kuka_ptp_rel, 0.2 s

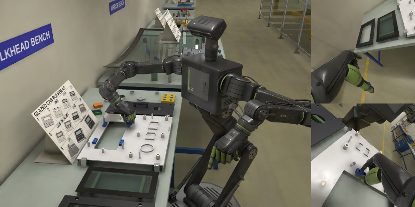R joints 77 49 -83 91 118 -92 -97, 403 -205 69, 0 0 -100, -74 67 0, 2, tips 16 36 124, 16 61 125, 7 45 62, -10 43 56, -22 41 51. L joints 107 103 -91 116 91 -68 4, 370 456 196, 1 0 -100, -99 17 -1, 71, tips 15 13 123, 16 -104 124, 6 -43 74, -10 -40 66, -21 -39 60. Torso joints 430. Base. Camera 1038 1034 846, -49 -75 -43, -83 55 -1

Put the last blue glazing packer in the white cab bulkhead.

R: PTP_REL {A1 -0.12, A2 0.20, A3 0.03, A4 -0.18, A5 -0.07, A6 -0.13, A7 -0.37}
R: GRIP(0.0)
L: GRIP(71.3)
